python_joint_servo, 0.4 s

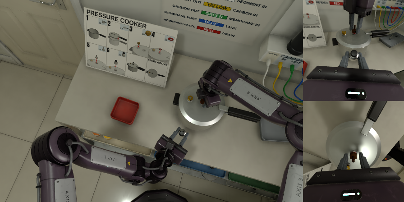R joints 105 25 -128 72 -63 22 -141, 589 -213 978, 0 0 -100, -99 -16 0, 34. L joints 94 9 -143 112 27 -55 -78, 459 -105 976, 69 -58 -43, -64 -77 1, 28. Torso joints 813. Camera 259 37 1912, 35 -3 -94, -8 -100 0
right.servo_j([1.826, 0.442, -2.235, 1.265, -1.095, 0.377, -2.468])
right.gripper.move(0.034)
left.servo_j([1.636, 0.163, -2.489, 1.954, 0.464, -0.951, -1.357])
left.gripper.move(0.028)
torso.move(0.813)

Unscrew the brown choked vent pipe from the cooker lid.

right.servo_j([1.812, 0.447, -2.212, 1.259, -1.112, 0.363, -2.379])
left.servo_j([1.636, 0.163, -2.489, 1.955, 0.465, -0.952, -1.357])
left.gripper.move(0.020)
